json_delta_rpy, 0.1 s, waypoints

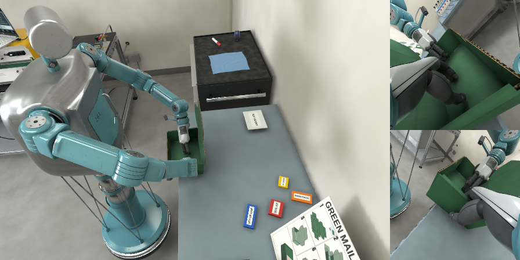R 440 -105 16, 0 1 -100, -6 100 1, 3, tips 17 47 121, 21 65 124, 5 65 124. L 431 59 17, 7 0 -100, -10 100 -1, 43, tips 14 -17 124, 20 -74 125, 4 -76 125. Base. Camera 542 -791 988, -5 71 -70, 100 -3 -9

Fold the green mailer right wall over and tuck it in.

{"right": {"position": {"x": -0.1, "y": -1.8, "z": -2.6}, "rotation": {"roll": -1.2, "pitch": 0.2, "yaw": 0.0}, "grip": 0.00, "thumb": {"thumb_x": 3.1, "thumb_y": 24.7, "thumb_z": -13.5}, "index": {"index_x": -0.9, "index_y": -18.6, "index_z": -6.4}, "middle": {"middle_x": 0.0, "middle_y": -9.1, "middle_z": -2.7}}, "left": {"position": {"x": 2.2, "y": 2.5, "z": 29.2}, "rotation": {"roll": 0.7, "pitch": 1.3, "yaw": -0.4}, "grip": 0.54, "thumb": {"thumb_x": 1.0, "thumb_y": 3.8, "thumb_z": 1.0}, "index": {"index_x": 1.1, "index_y": -5.5, "index_z": 0.9}, "middle": {"middle_x": 0.0, "middle_y": -4.7, "middle_z": 0.6}}, "base": {"forward": 0.0, "left": -0.6, "turn_left": 0.0}}
